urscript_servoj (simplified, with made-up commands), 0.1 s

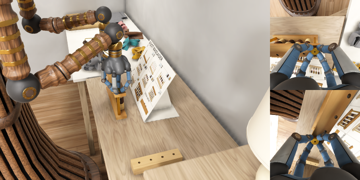R joints -22 -7 -5 115 -1 -108 48, 432 -61 180, 0 0 -100, 93 -36 0, 24, tips 0 -22 179, 22 0 178, 0 22 179, -22 0 179. L joints -71 -21 49 120 16 -105 -17, 433 200 179, 0 0 -100, -70 71 1, 24, tips 0 21 179, 22 0 179, -1 -22 179, -22 0 179. Torso joints 626. Base. Camera 256 -1028 836, 22 80 -56, 96 -27 -2
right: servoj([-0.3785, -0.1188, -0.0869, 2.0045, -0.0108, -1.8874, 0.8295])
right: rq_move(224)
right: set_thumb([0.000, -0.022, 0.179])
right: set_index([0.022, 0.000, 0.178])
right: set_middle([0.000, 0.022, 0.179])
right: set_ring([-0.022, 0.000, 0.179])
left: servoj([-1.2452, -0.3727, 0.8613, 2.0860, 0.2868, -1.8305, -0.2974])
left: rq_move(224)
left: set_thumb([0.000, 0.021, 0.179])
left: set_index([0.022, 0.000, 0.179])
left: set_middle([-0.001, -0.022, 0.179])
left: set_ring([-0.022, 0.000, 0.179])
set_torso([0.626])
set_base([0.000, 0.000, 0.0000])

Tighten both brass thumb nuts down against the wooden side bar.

right: servoj([-0.3453, -0.1232, -0.1152, 2.0094, -0.0125, -1.8805, 1.2252])
right: rq_move(243)
right: set_thumb([0.000, -0.013, 0.174])
right: set_index([0.012, 0.000, 0.173])
right: set_middle([0.000, 0.009, 0.172])
right: set_ring([-0.009, -0.001, 0.173])
left: servoj([-1.3541, -0.4332, 0.9128, 2.0907, 0.3481, -1.7973, -0.5949])
left: rq_move(243)
left: set_thumb([0.000, 0.012, 0.175])
left: set_index([0.009, 0.002, 0.172])
left: set_middle([0.001, -0.010, 0.173])
left: set_ring([-0.010, -0.001, 0.173])
